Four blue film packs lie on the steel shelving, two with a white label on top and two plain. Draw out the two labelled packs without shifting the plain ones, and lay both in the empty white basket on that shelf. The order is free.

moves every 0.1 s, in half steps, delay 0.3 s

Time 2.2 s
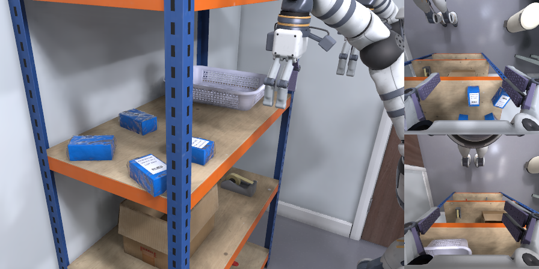C525 R606557496500600500452500412120e650531536 L544557428500600500452500412120e600533445

hold
L498502499
L497508497499498497500
L493520491498496493500e491500490
L486534486498494489500e485500482
L481548482497492486500e480498473
L477558481494492483500e474502471
L475568480492492482500e470504465
L470574483491494484500e468506460
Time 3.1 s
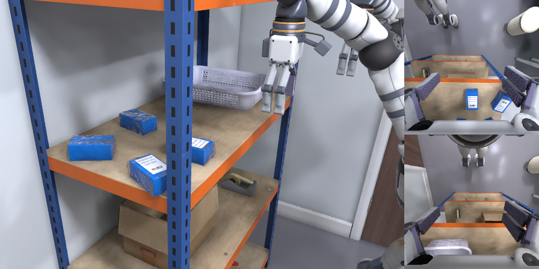C525 R606557496500600500452500412120e650531536 L542561426504600499455501411120e598533443

L468578488490498488500e467506456
L465578496491500490500e469508450
L464576506493504497500e470508448
L458570516496506505500e471510446
L453558528500508511500e475512446
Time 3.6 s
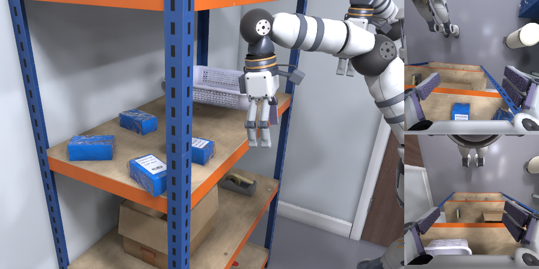C525 R605557496500600500452500412120e650531536 L536578422520598493460501408120e590534434

L451546539506508519500e478512445
L448532547510506525500e482512444
L446514553515504529500e484512445
L447496555520502531500e488510446
L449484556522502532500e491512450
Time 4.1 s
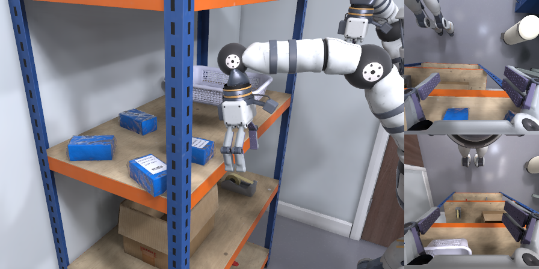C525 R605557496500600500452500412120e650531536 L525595426516598489456497410120e582538421

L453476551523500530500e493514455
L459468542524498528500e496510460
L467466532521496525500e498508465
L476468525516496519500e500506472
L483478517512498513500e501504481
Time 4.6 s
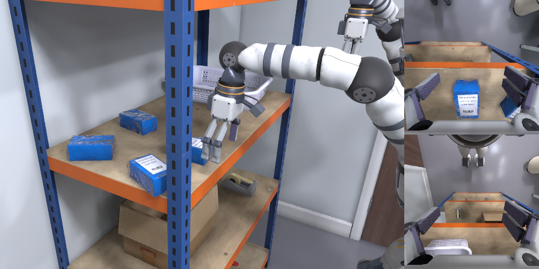C525 R605557496500600500452500412120e650531536 L512594440491600503455499411120e578541410

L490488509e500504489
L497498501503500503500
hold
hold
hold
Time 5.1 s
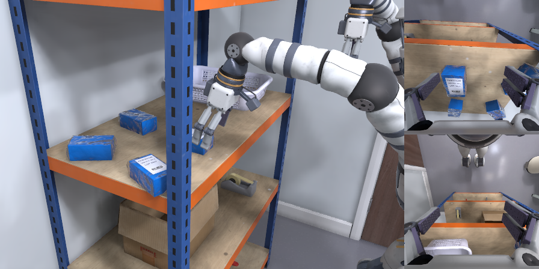C525 R606557496500600500452500412120e650531536 L506588446477596515456504410120e578543404

L494496521501500503485
L490492545502502507500
L485494563502504511500
L483498568501504513500
L482498566504502512500
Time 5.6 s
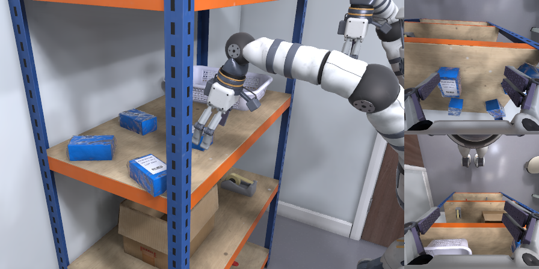C525 R606557496500600500452500412120e650531536 L506588447476596516457504410120e578543404

L486500561504502512500
L486502555504502512500
L489506547503502510500
L491504529502502507500
hold
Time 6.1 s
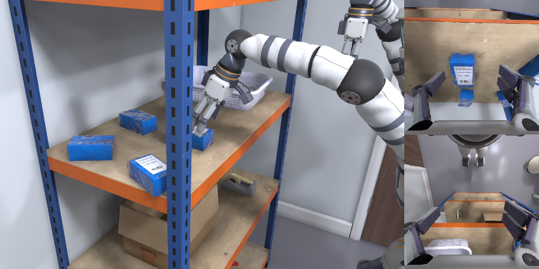C525 R605557496500600500452500412120e650531536 L502587463467593518454501411105e576543415

L500500500
hold
hold
L488512504
L478524509
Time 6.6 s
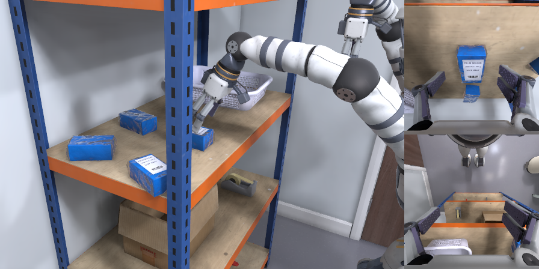C525 R606557496500600500452500412120e650531536 L500588469463591519453500412105e576543418

L475534510500502500500
L481536510
L486534508
L491530507500500500460
L492524504500500500460
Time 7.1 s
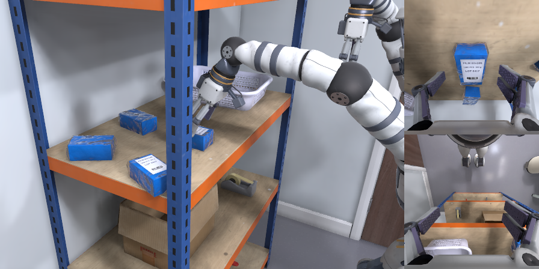C525 R605557496500600500452500412120e650531536 L496593470463591520452500412105e573547421

L495520502502500501460
L496512499
L498504499500500500460
L500500500500500500469
hold
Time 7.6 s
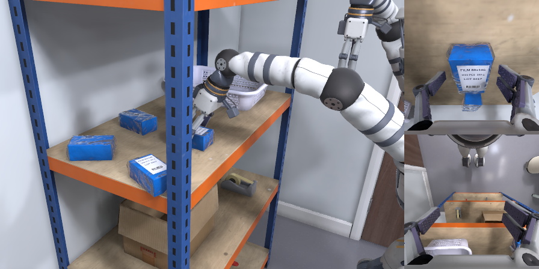C525 R605557496500600500452500412120e650531536 L494599472463591520452500412097e571549422

hold
hold
hold
hold
L504480501500498500500
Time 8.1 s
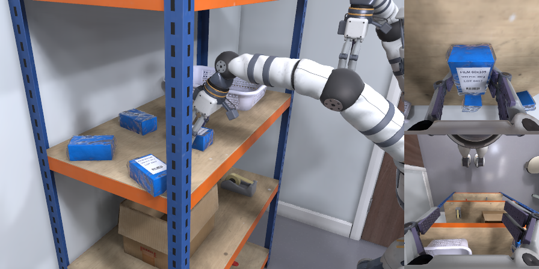C525 R606557496500600500452500412120e650531536 L494599472463591521452500412063e571550422

L509460505
L523444519500494500500
L538444531500490500500
L554460545498484499500
L561480553500482500500
L563496555500482500500e533472525
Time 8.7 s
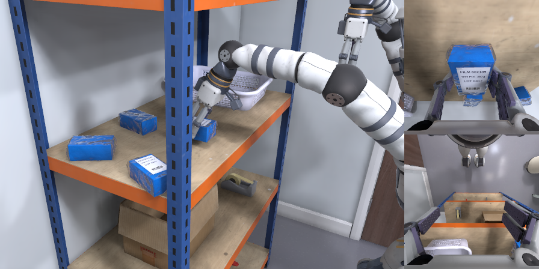C525 R605557496500600500452500412120e650531536 L497592474463591519455500411063e573548424

L560502552500484500500e528478528
L553510547501484498500e525486531
L545514540500486500500e524488528
L538522535500490500500
L529524530500492500500
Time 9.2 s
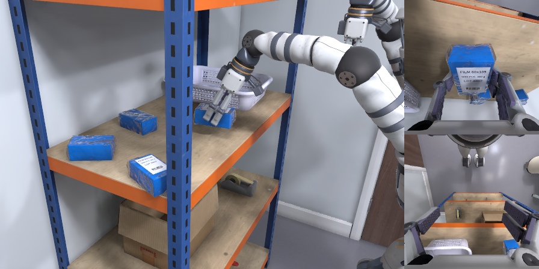C525 R605557496500600500452500412120e650531535 L512589487460591513469500405063e582540431

L519528522501494498500
L513528516500494500500
L507524509
L504520506500500500524
L501512503
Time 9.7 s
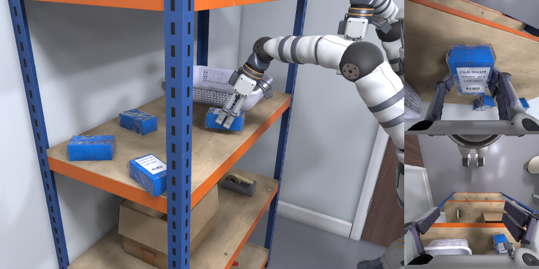C525 R605557496500600500452500412120e650531535 L519595495459591509478500403063e586538437

hold
hold
hold
hold
hold
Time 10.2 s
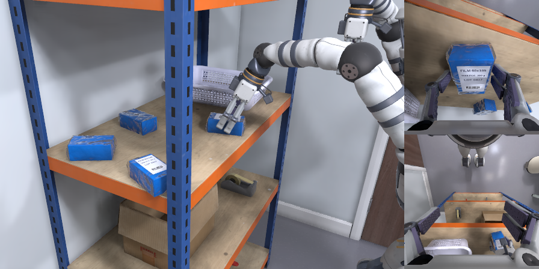C525 R606557496500600500452500412120e650531536 L520599496459591509478500402087e586539439

hold
R489504500500486504479 L505486498500500500533
R477508498504470508500 L508472495497502501500
R467512496507456511500 L509458486493510502500
R459514495508448514500 L505454476489518502500
R451518495510438519500 L495454462480528503500
R446520497514430520500e476518508 L484458451471536504500
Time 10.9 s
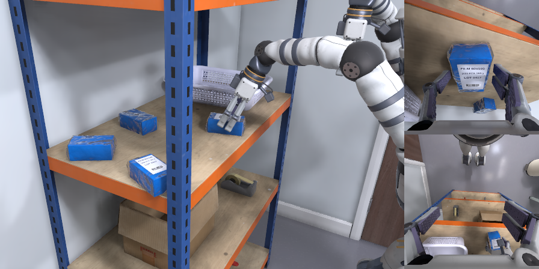C525 R603558496497600501461500408120e649532536 L521596495459591509478499402087e587538438

R439522497518422521500e473520509 L473468441464544506500
R435524497522418521500e473522509 L467476434460548504500
R433524496527418521500e476520506 L462484430458552504500
R435522497530418522500e478520507 L459488427454554502500
R435520497535420521500e481518506 L456494428453552500500
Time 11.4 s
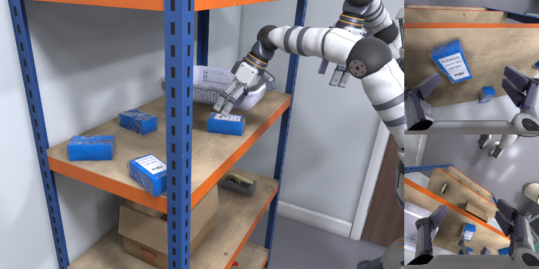C525 R591562495481598505517508402099e643535536 L519586485457590502453480414120e587536433

R437520496537422520500e483518506 L456496430453552500500
R437522498542424520500e483518506 L456498430454552498500
R439522499544426520500e484518509 L459500432453550495500
R438522500548428520500e485518507 L460502434453548495500
R436520500551430519500e485518505 L464502437455546494500
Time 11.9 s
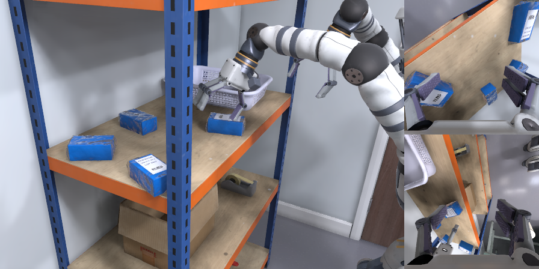C525 R574568494460591510572538442099e637540537 L508583467454588488422454458120e583538427

R438522500554432516500e484518503 L465504440458544493500
R439522499556434515500e486516503 L465504444459542491500
R441522499558440515500e485514499 L466506449460538492500
R443520498556446515500e486512497 L467506451462536492500
R448518498555452514500e487512495 L470506455465532491500
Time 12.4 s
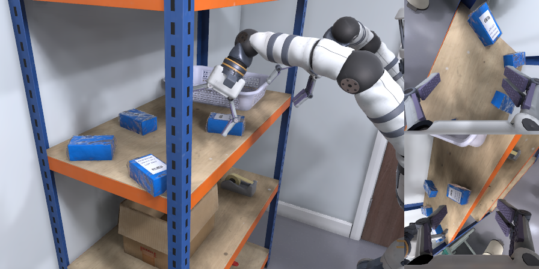C525 R558574494439578514579559515099e633545538 L499583451451583475413453513120e579541422

R451516499551458512500 L471506457467530490500
R455518500550462510500 L474508461469526491500
R460516500546468509500 L475504463471524491500
R461514501543472510500 L477504464473522492500
R463512501540474508500 L478506468476522491500
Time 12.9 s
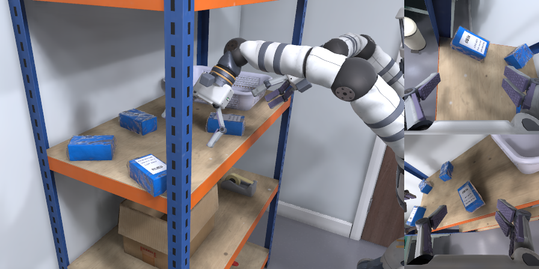C525 R544579493424563517552544573099e629548537 L490585438449578465420471553120e576544421

R468514501536478507500e490510492 L479508471479520492500
R470514500532482506500e488512491 L482508474481516493500
R472516500526486505500 L485510477485512494500
R476514502520490503500 L487510482489508496500
R486512503512494502500 L493510491
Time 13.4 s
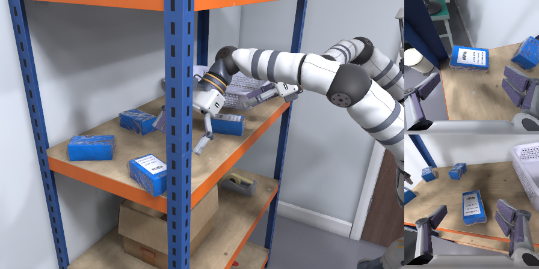C525 R534582493416551518529514595099e627550534 L485586430447574459431492572120e573547419

R495504502 L497504497497502501500
hold
hold
hold
R497502501 L498502499
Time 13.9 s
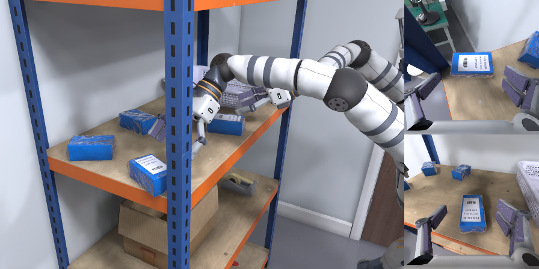C525 R530585493413546519521500598099e625552532 L482588426446572456436500577120e572548419

R495506502 L497504497
R492510504 L493508495
R492510504 L491510495
R492510504 L493510495
R492508504 L495510496
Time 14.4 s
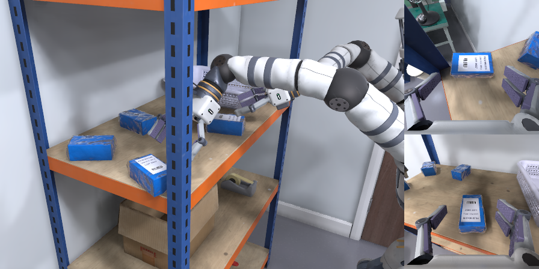C525 R529586494413546519521500598099e625552532 L482589426446572456436500577120e572549419

R493510502 L493510495
R493510502 L493510495
R493510502 L493508495
R492510504 L495508496
R493510502 L493508495
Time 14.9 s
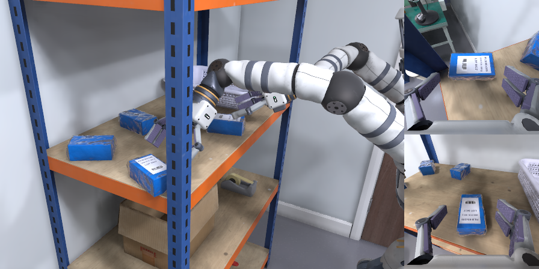C525 R527589495413546519521500598099e624554532 L480592424446572456436500577120e571550419

R493510502 L493510495
R493510502 L494510493
R493510502 L495510496
R493510502 L495508496
R493510502 L495508496
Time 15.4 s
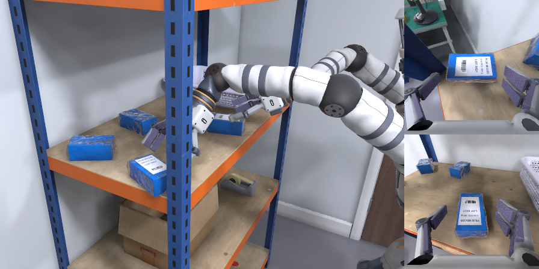C525 R525591495413546519521500598099e623555532 L478594423446572456436500577120e570552419

R495510502e494512504 L493510495
R495508502 L493510495
R493508502 L493510495
R491510501 L495508496
R493510502 L495508496
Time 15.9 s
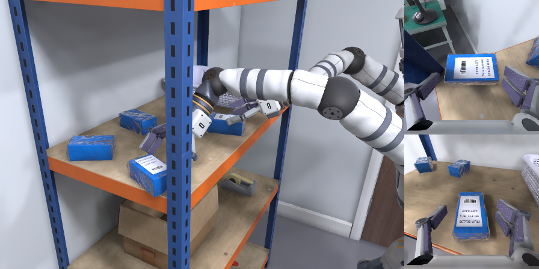C525 R524594496413546519521500598099e621557531 L477596422446572456436500577120e569553418

R493508502 L495510496
R493508502 L495510496
R493510502 L493510495
R493512502 L493510495
R496510500 L495508496
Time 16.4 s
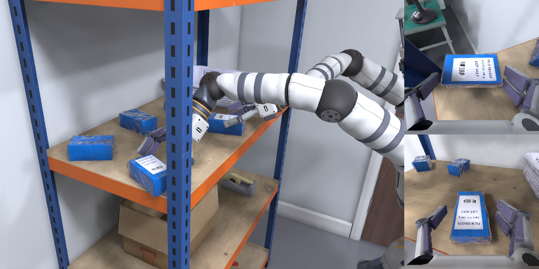C525 R522596496413546519521500598099e620559531 L475599421446572456436500577120e568555418

R497506501 L496504499
hold
hold
R500500500500500500460 L502500501500500500471
R500500500500500500460
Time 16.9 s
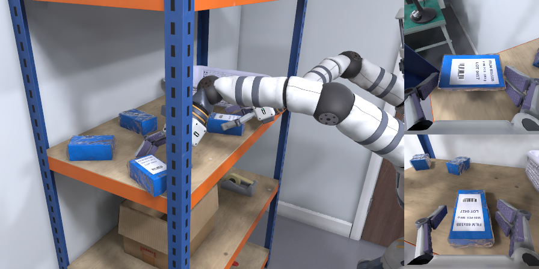C525 R520598496413546519521500598099e619560531 L474600420446572456436500577120e567556418

R500500500500500500460
hold
hold
R500500500500500500460
R500500500500500500481
hold
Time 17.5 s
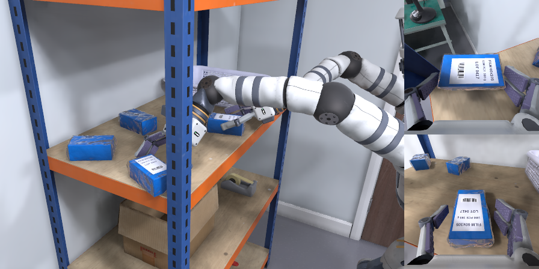C525 R520598496413546519521500598084e619560531 L474600420446572456436500577115e567556418

hold
hold
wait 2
R503482503 L510488514499502497500
R506464507500502500500 L520474531499504497500
R508444520e515478510 L530458552495512496500e515474510
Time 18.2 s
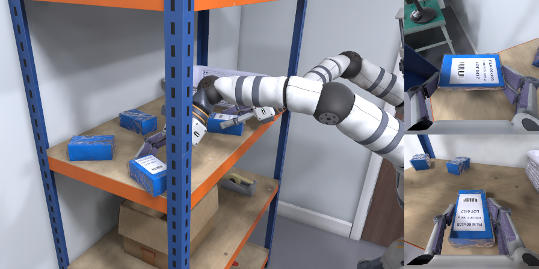C525 R520598496413546519521500598062e619560531 L474600420446572456436500577111e567556418

R507436533497504501500e517478517 L537456567494518493500e517474513
R505434551497506501500e519480524 L541464586492526488500
R501436566497510501500 L544474595492532488500
R500444581497510501500 L546480600492538488500
R498450587497510501500 L549482599493538491500
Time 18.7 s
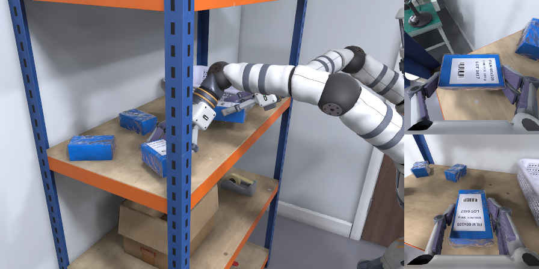C525 R521587501414546520523501597062e622557533 L480593432445573459444505583111e570552420

R497460593497512501500e515498533 L552490601495538492500
R494468596499512502500 L556494602498536495500
R494476596499510504500 L563496600501532496500
R495484594499510504500 L571498597504530500500e523478506
R498490591499510502500 L573502591507526503500
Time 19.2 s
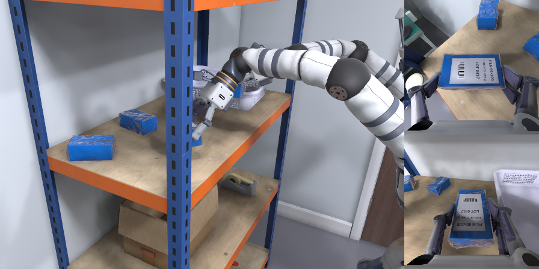C525 R521575522416547527532503595062e627553540 L493590457440575472474515596111e575545426

R498494585499508502500 L572506582509522503500
R496496580499506502500 L568508574510518502500e519484505
R497500571499506502500 L565510565510514502500e503496497
R497506565502506501500 L559512558512512502500e491506495
R498506557 L551514551509512503500e485512494
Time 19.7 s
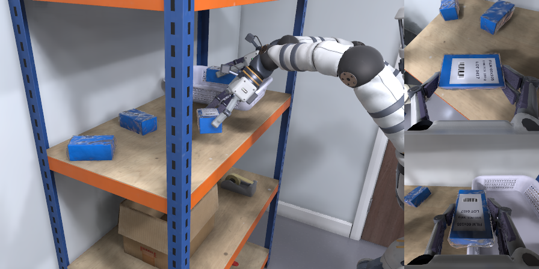C525 R519572546417546532539505592062e630555548 L510590480434575490496510599111e582539428

R499510553502504501500 L545518546507510503500e481516499
R498508544 L534518540507508503500e482516504
R498506527 L521512525506506502500e489512502
hold
R503498499
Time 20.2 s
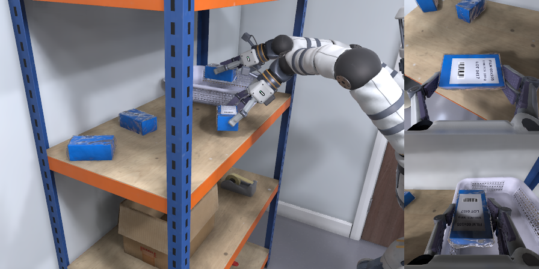C525 R518574561418545536542504591062e631559552 L523594494432573502506502600111e581540428

L501494498500500500500
hold
hold
R497504518500502500500 L503502503
R495510541 L506504507501502503500e493506502
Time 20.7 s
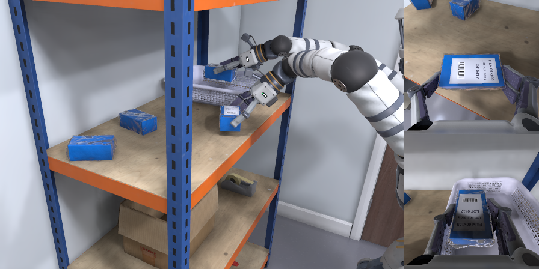C525 R518575564418545536542504590062e631560553 L525595496432573505508501600111e579541428

R495520560500504500500 L508506507e489510500
R496526567502504501500 L508504507e488512498
R498534563 L507504505500502500500e493508502
R497536559504502500500 L506506507
R496538552 L504506506
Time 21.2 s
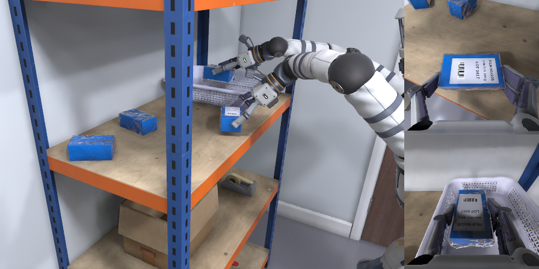C525 R517578572419545538544504590062e631562554 L526597497431572506509500600111e578542428

R494538545503502499500 L502506505
R495538537503502499500 L501504503501502503500
R496538528 L501506503
R495534519 L502504501
R497530514503502499500e493524502 L504504501
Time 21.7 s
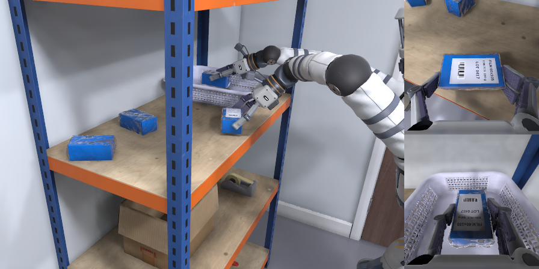C525 R516588586420546540545502589062e629569557 L527598498431572507510500599111e577544429

R497522507 L502504501
R497520503500500500524 L500504500500500500514
R497510501 L500502500
hold
hold
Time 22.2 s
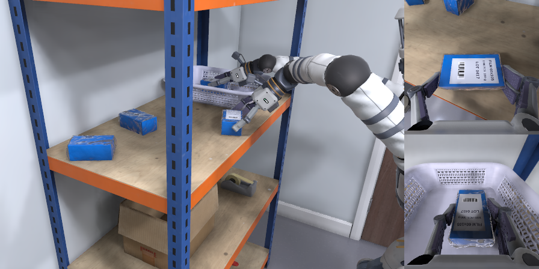C525 R515596590421545541546500589062e627575557 L527600499431572508511500599111e577544429

hold
L500502500
hold
hold
R500500500
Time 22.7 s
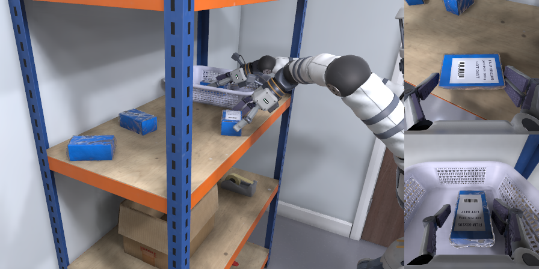C525 R514597590421545541546500589087e627576557 L527600499431572508511500599120e577544429

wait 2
R508482496 L511484498
R514462490 L525466496
R524444481501500498500 L540448491e507486481
R527442467500498496500 L542444484e495498473
R524448441499494491500 L529448457e482512451
R522462418499492485533 L511456430498500499500e471526428
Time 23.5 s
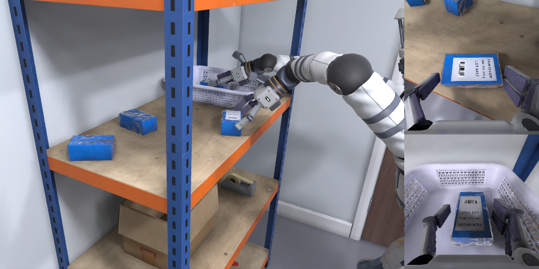C525 R516594590421545541546500589087e628573558 L529597499431572508511500599120e578543429

R520470401498490482500 L492464407e468536413
R517476391498488482500 L478472398496498499500e478532409
R516486389499488480500 L474482398e485534413
R513490385499486480500 L476486404e490538417
R511494385497486480500 L475492406e497536422
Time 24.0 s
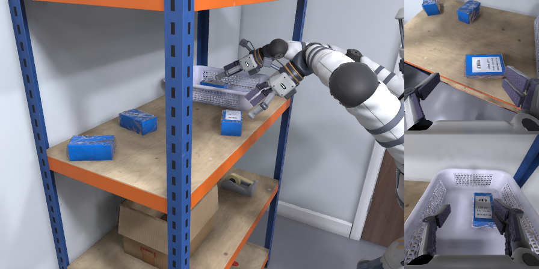C525 R522582574423552537542497591089e633563557 L535585486431572509512500599120e574546414

R510496386497486480500 L475496412e506532427
R511498389496486482500 L475494418
R510502386494486481500 L477494423496498499500e508532443
R507502394494486483500 L479492430e504534455
R508508398493486485500 L481498435e505534459
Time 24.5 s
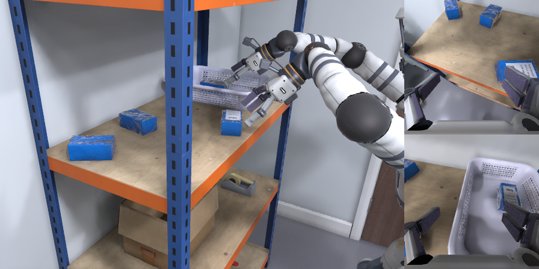C525 R525579546429564528531492595120e630556548 L529581462431572507511501599120e573555392

R509510407494488487500 L482500444497498501500
R509510414493490489500 L486498452
R507510424493492489500 L487498459
R504512431493492491500 L489498466
R503514439492492493500e483512472 L494498481
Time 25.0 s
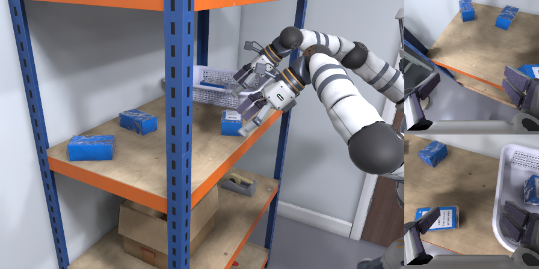C525 R528580520435574517519493598120e625554536 L524580445431572506511502599120e575563379

R502516448494494493500 L498498493
R500518460493496495500 L500500500
R499516470
R497512484496498499500
hold
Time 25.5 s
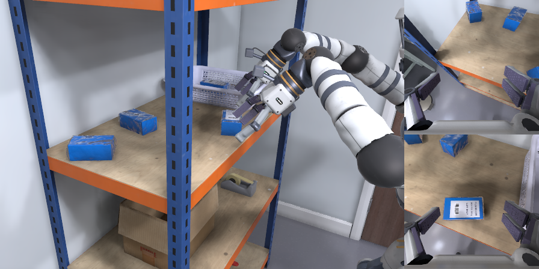C525 R529584503441580509512498599120e621555527 L522580438431572505511503599120e577566375

R500500500
hold
hold
R493518502
R486536503
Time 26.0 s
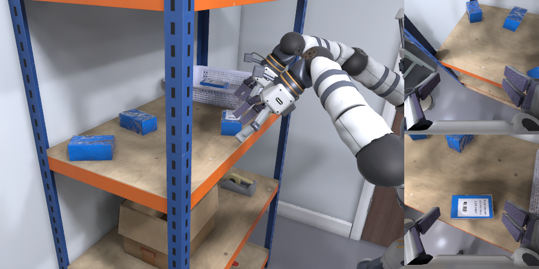C525 R529586499442581506511500599120e620557525 L522580438431572505510503599120e576565375

R484548503
R484544503
R487538501
R489534502
R490526503
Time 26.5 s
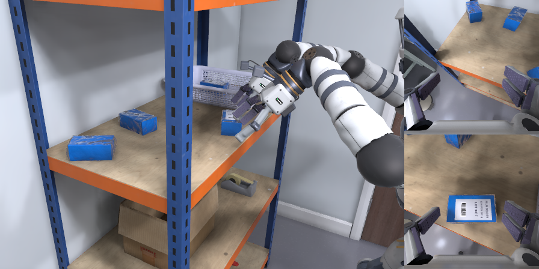C525 R526594499442581506511500599120e618560526 L521580438431572505510503599120e576565375

R491520501
R496512500
hold
hold
R500500500500500500471
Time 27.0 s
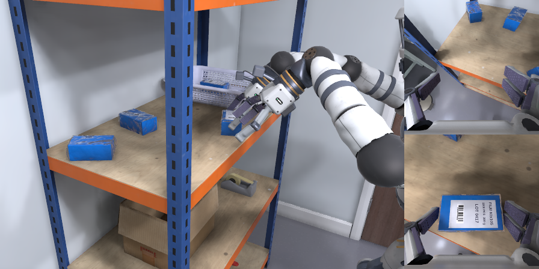C525 R523600499442581506511500599120e617563526 L522580438431572505510503599120e576565375

hold
hold
hold
hold
hold
hold
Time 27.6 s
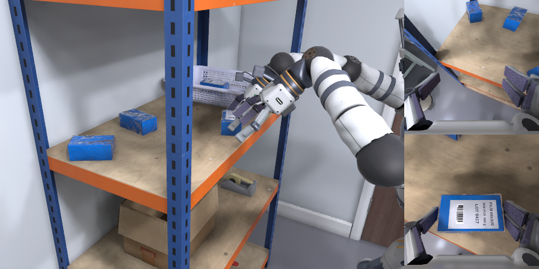C525 R523600499442581506511500599110e617563526 L522580438431572505510503599120e576565375

hold
R501480503502500501500
R502458507501500503500e504492500
R501436520502502507500
R503428533503506510500
R501420549503510516500
R500420564499514519500
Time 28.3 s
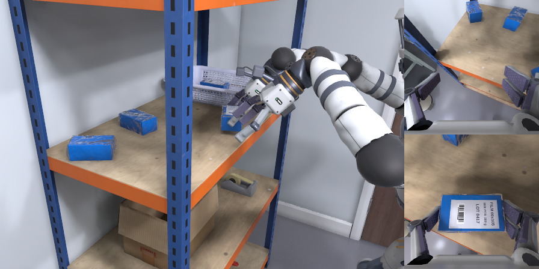C525 R524595500441580507511500599110e617562525 L521580438431572505510503599120e576565375

R500426579497516518500
R503436591496516518500
R506450594494516515500
R507460596493516512500e524498551
R509476595493514508500
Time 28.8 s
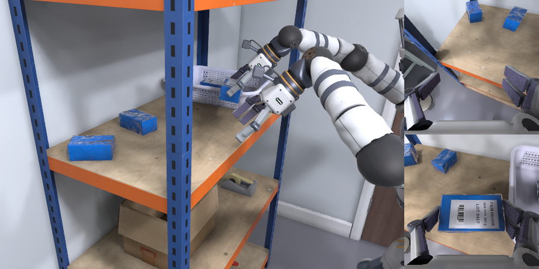C525 R524576516431572513521502598110e623555531 L521580438431572505510503599120e577565375

R510490593492514505500
R510500587493512502500
R511506581494512498500
R512512571495510496500
R513516562498508495500
